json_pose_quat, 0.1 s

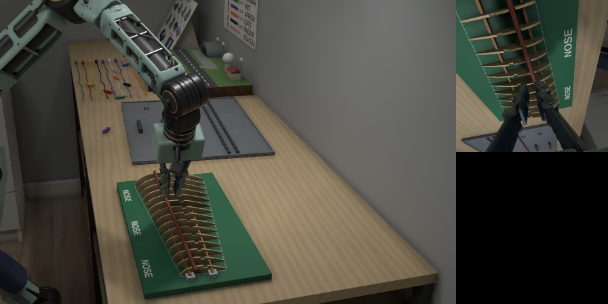R 467 -161 941, -1 42 -91, -100 -3 0, 14. Base. Camera 253 -1248 1537, 27 87 -42, 96 -29 3
{"arm": {"position": [0.467, -0.161, 0.941], "rotation": [0.151, -0.700, 0.681, 0.152], "gripper": 0.014}, "base": [0.000, 0.000, 0.000]}

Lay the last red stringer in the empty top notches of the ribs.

{"arm": {"position": [0.480, -0.115, 0.953], "rotation": [0.152, -0.697, 0.684, 0.151]}}
